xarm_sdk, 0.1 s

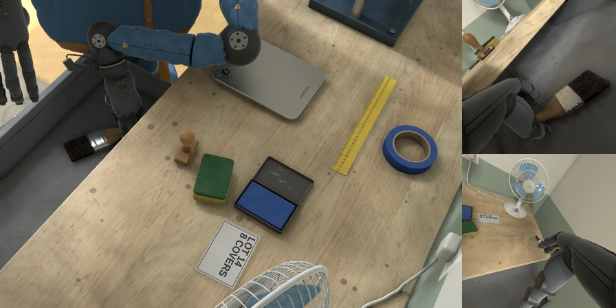R 514 -198 441, 0 0 -100, 100 0 0, 96, tips 17 -13 122, 29 106 124, 6 107 125, -18 107 121. L 352 -43 26, 0 0 -100, -95 -31 0, 46, tips 17 -16 124, 26 -78 125, 6 -78 125, -13 -41 66. Camera 1189 -87 1168, -52 20 -83, 23 97 9
right.set_servo_cartesian([514.5, -197.9, 441.0, -179.9, 0.0, 89.9])
right.set_gripper_position(850)
right.move_thumb(16.8, -12.7, 121.9)
right.move_index(29.1, 105.9, 123.5)
right.move_middle(5.6, 107.0, 124.6)
right.move_ring(-18.0, 106.8, 121.1)
left.set_servo_cartesian([352.5, -43.2, 26.2, -179.8, 0.0, -72.0])
left.set_gripper_position(403)
left.move_thumb(16.7, -15.7, 124.0)
left.move_index(26.4, -77.8, 124.7)
left.move_middle(5.6, -77.7, 124.9)
left.move_ring(-13.1, -40.6, 66.3)

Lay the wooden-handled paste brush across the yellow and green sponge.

right.set_servo_cartesian([514.4, -197.9, 441.1, -180.0, 0.0, 89.9])
left.set_servo_cartesian([352.1, -42.3, 20.5, -179.8, 0.0, -71.9])
left.move_thumb(16.8, -16.2, 124.0)
left.move_index(26.1, -77.9, 124.6)
left.move_middle(5.6, -77.0, 124.8)
left.move_ring(-13.5, -40.6, 66.4)
